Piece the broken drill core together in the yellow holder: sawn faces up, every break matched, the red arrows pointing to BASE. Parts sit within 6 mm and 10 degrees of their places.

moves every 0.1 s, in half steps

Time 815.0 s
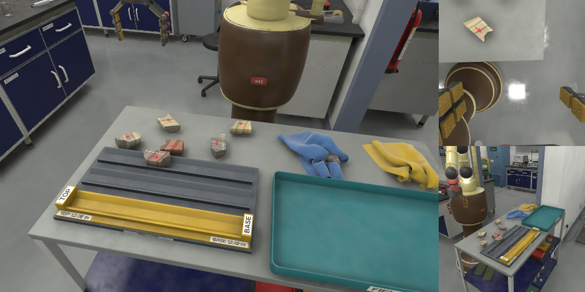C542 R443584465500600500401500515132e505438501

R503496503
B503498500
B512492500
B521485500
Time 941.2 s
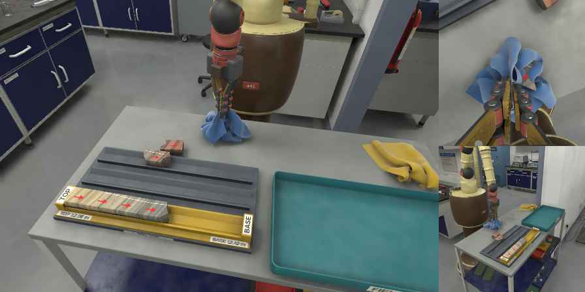C542 R506621427500600500415499553002e518453458

R475496518498502499500
R468498526498504499500
R466500529499506502500
R467506527500514503500
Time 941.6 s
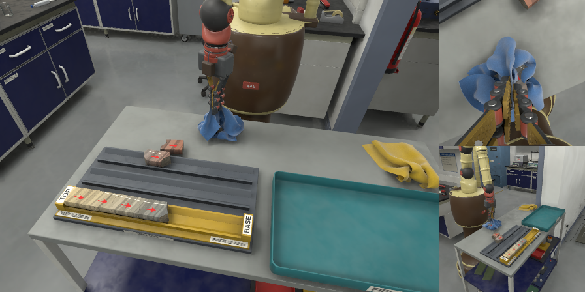C542 R500622432500600499417500556002e513452460

R473512527502520501500
R478518523502520501500
R481522520499518502500
R485524519499512502500
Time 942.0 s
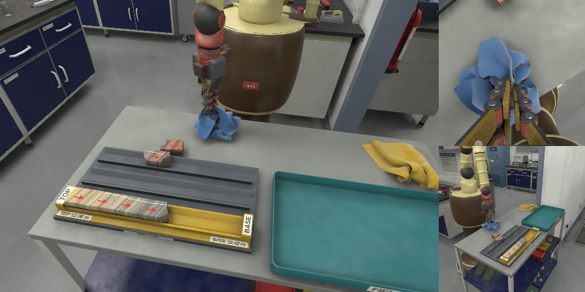C542 R495626437500600500426500567002e508455460

R489524517
R490522512
R492522509
R496518505
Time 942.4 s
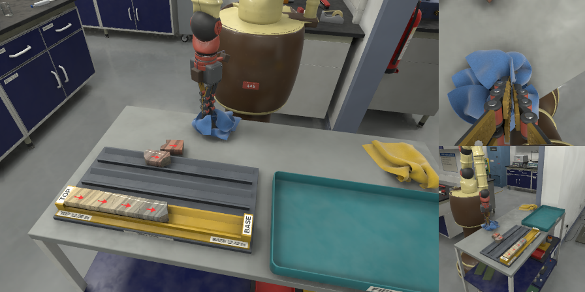C542 R493631439499600499427500568002e504459458

R499518504
R500520503
R500522503
R500524503
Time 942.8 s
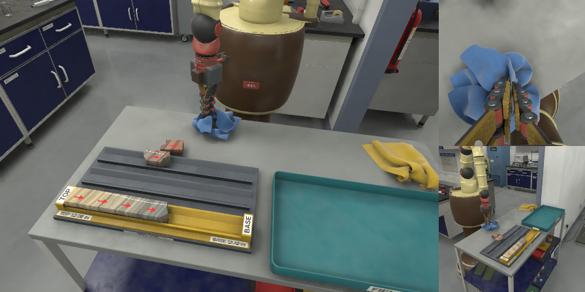C542 R493632439499600499427500568002e504461457

R500522503501500498500
hold
hold
hold
R499518504
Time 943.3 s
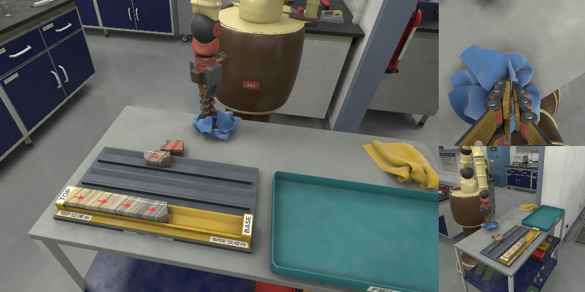C542 R493632439500600499427500568002e503461457

R499516504
hold
R500516503
hold
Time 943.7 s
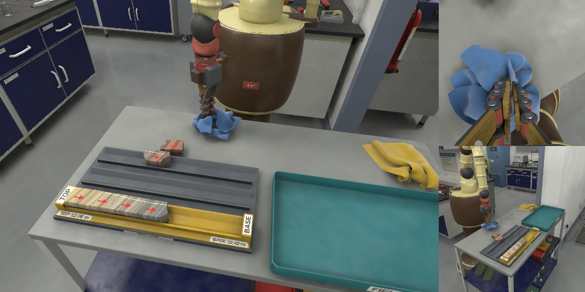C542 R493632439500600500427500568002e504461457

hold
hold
R503512500500498500500
R505508494500494500500
R508508491502486501500
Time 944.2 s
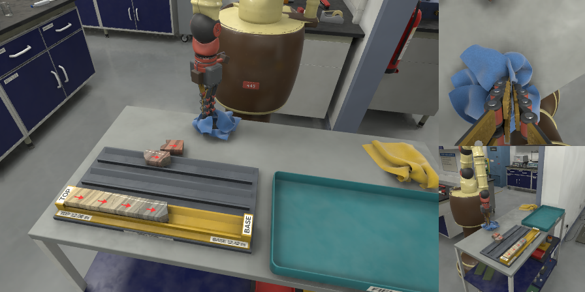C542 R493632438500600500426500567002e504461457

R509508492500476500500
R514508493500468500500
R514508493500464500500
R515508491500462500500
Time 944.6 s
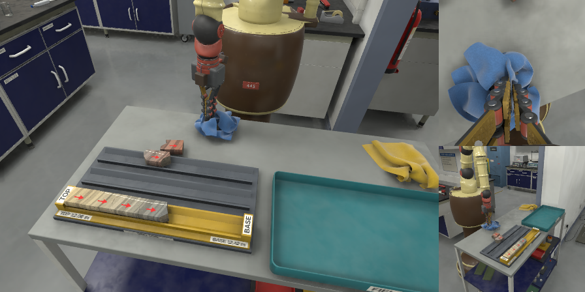C542 R495632436500600500414500550002e506461455

R513508490500462500500
R513506490500462500500
R515506491500462500500
R515508491500462500500
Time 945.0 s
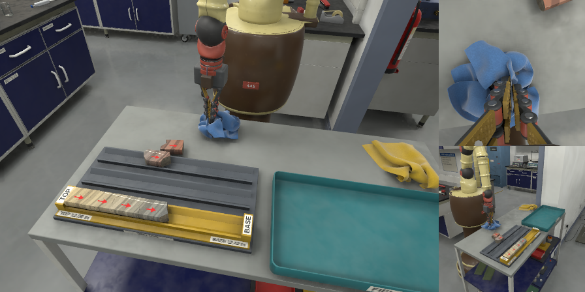C542 R497632433499600500403499526002e508461454

R513508490500462500500
R513506490501462498500
R513508490501462498500
R513508490500462500500
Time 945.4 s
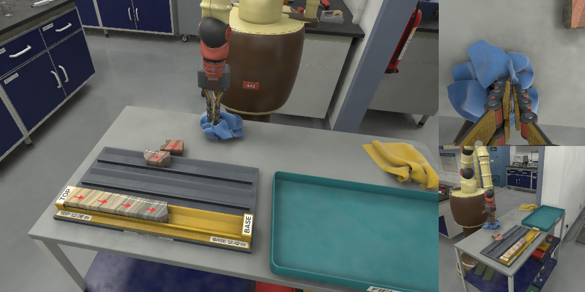C542 R499632431500600500400500500002e509461452

R513508490500462500500
R513508490500462500500
R512508489500462500500
R512508489500462500500
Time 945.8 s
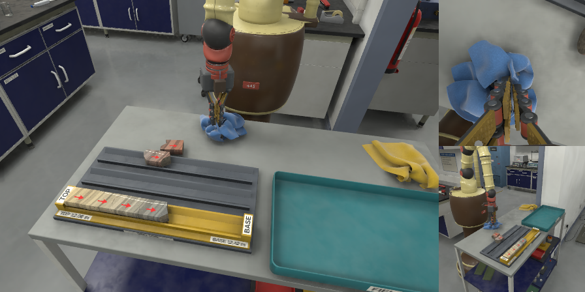C542 R501632428499600500403499477002e511461451

R513508490500462500500
R515508491500462500500
R515508491500462500500
R515508491501462498500
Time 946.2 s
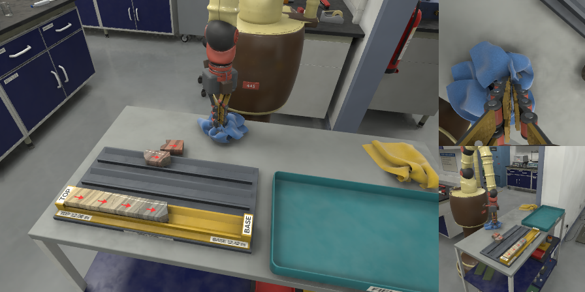C542 R503632426499600499412499452002e513461450

R513508490501462498500
R513508490500462500500
R513508490500462500500
R513508490498462499500
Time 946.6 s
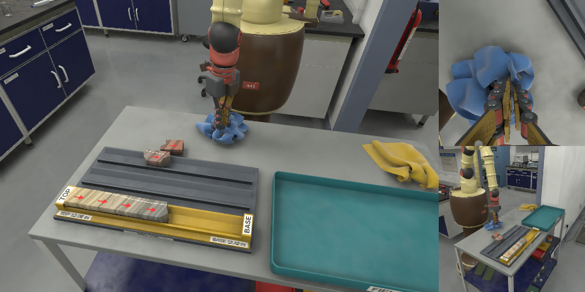C542 R505632423499600500428499431002e515462448

R513508490498462499500
R513506490500462500500
R513506490500462500500
R512508492500462500500
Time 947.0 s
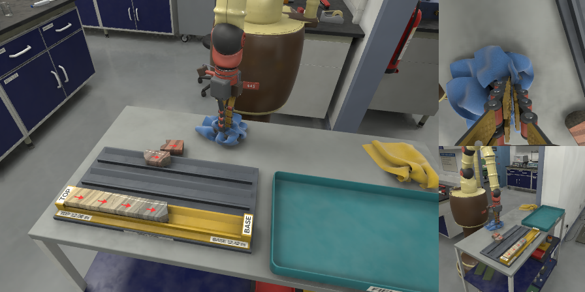C542 R507632420500600499448499414002e517462447

R512506492500462500500
R512506492500464500500
R512506492500466500500
R509506495500474500500
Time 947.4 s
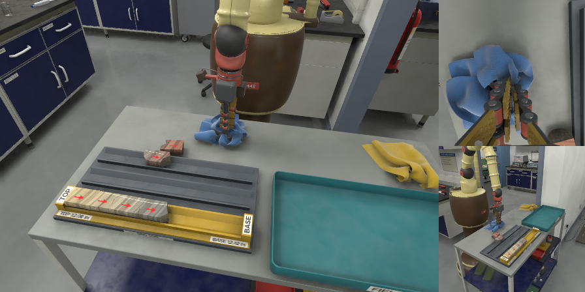C542 R510632417500600500475500403002e518462446

R507508498498482499500
R504506501498490499500
hold
hold
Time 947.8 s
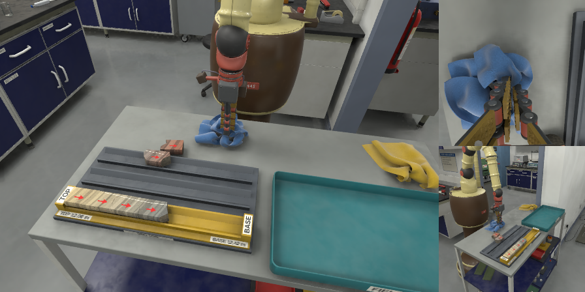C542 R510632417500600499482499402002e519462446

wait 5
R502500504
R503494505
R502490504
R503488503
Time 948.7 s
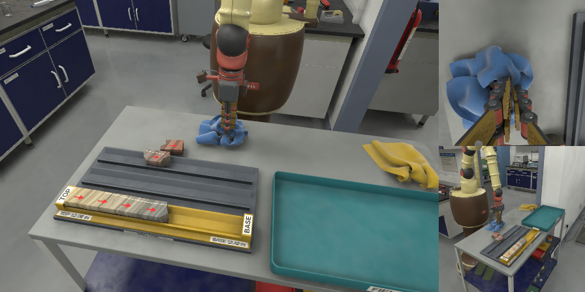C542 R510631417500600499482499402002e519462446

R502490501
R500494503
hold
hold
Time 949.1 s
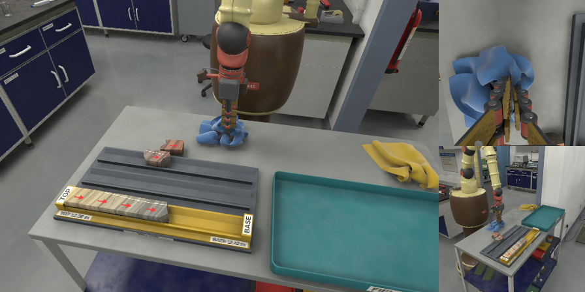C542 R511630417500600499483499402002e519461447

hold
hold
Re499504492
Re497504487
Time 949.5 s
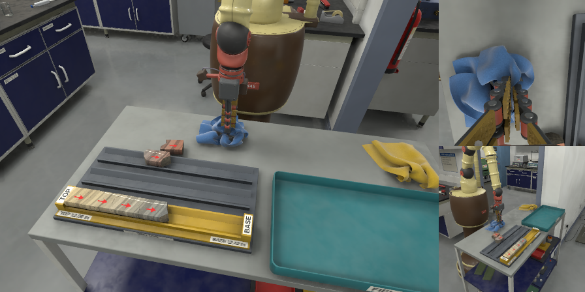C542 R511630417500600499483499402002e519461447

R500500500e495500481
Re495500478
Re495500478
Re495500481
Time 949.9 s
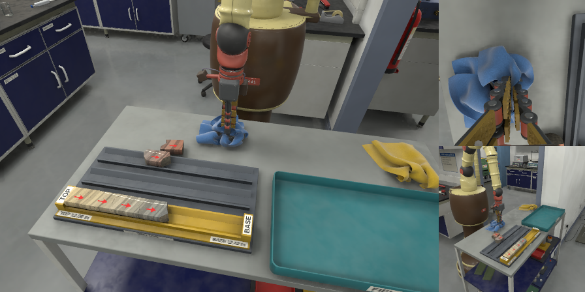C542 R511631417500600499483499402002e518460443

Re497500482
Re497500485
Re497500487
Re497502487
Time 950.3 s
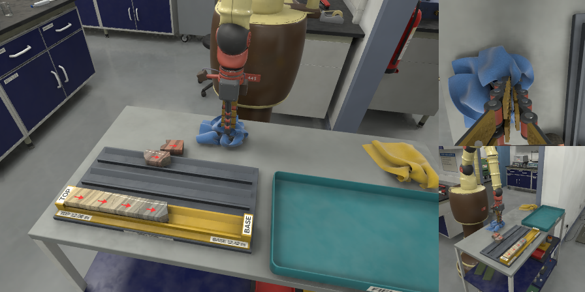C542 R511631417500600499483499402002e518460441

Re499502489
Re498502490
Re499502492
Re498502493
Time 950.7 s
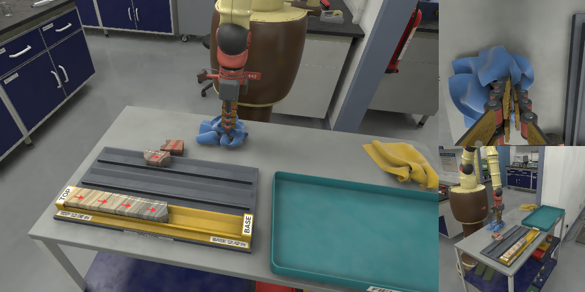C542 R511631417500600499483499402002e517459440

Re498502493
Re498502493
hold
Re499502494
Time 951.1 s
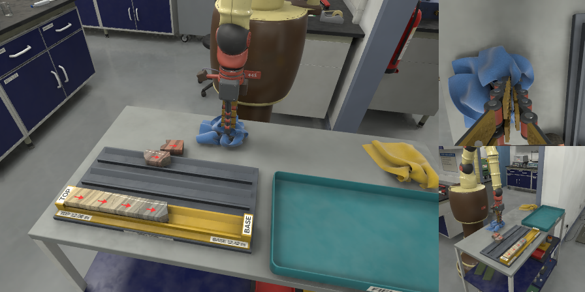C542 R511631417500600499483499402002e517459439

Re499502494
hold
hold
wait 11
R501504498
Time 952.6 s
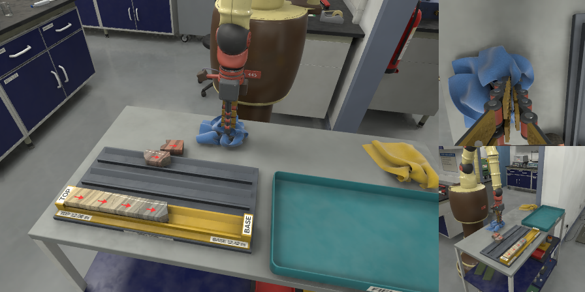C542 R511631417500600499483499402002e517459439

R504510495
R511508483
R517504473
R523502469
